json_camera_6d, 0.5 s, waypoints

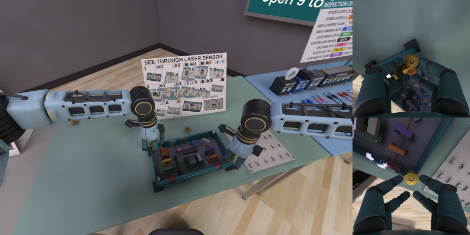R 217 156 508, 6 73 69, 73 -50 47, 31, tips 18 -24 131, 19 24 132, -19 11 127, -19 -10 127. L -80 107 553, 9 69 72, 22 -71 67, 31, tips 19 23 131, 19 -23 131, -19 -10 126, -19 10 127. Base. Head 0 47. Camera 551, 0 -68 -73
{"right": {"position": [0.217, 0.156, 0.508], "rotation": [-0.681, -0.473, 0.558, 0.730, -0.500, 0.467], "gripper": 0.031, "thumb": [0.018, -0.024, 0.131], "index": [0.019, 0.024, 0.132], "middle": [-0.019, 0.011, 0.127], "ring": [-0.019, -0.010, 0.127]}, "left": {"position": [-0.080, 0.107, 0.553], "rotation": [-0.973, -0.098, 0.210, 0.216, -0.714, 0.666], "gripper": 0.031, "thumb": [0.019, 0.023, 0.131], "index": [0.019, -0.023, 0.131], "middle": [-0.019, -0.010, 0.126], "ring": [-0.019, 0.010, 0.127]}, "base": [0.000, 0.000, 0.000], "head": [0.001, 0.820]}

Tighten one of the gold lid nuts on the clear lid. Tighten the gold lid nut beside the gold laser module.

{"right": {"position": [0.222, 0.143, 0.520], "rotation": [-0.956, 0.264, -0.130, -0.284, -0.706, 0.649], "gripper": 0.033, "thumb": [0.018, -0.024, 0.131], "index": [0.019, 0.025, 0.132], "middle": [-0.019, 0.025, 0.131], "ring": [-0.019, -0.024, 0.131]}, "left": {"position": [-0.088, 0.092, 0.567], "rotation": [-0.497, 0.690, -0.526, -0.867, -0.363, 0.342], "gripper": 0.032, "thumb": [0.019, 0.024, 0.131], "index": [0.019, -0.024, 0.131], "middle": [-0.019, -0.023, 0.131], "ring": [-0.019, 0.024, 0.131]}, "base": [0.000, 0.000, 0.000], "head": [0.002, 0.820]}
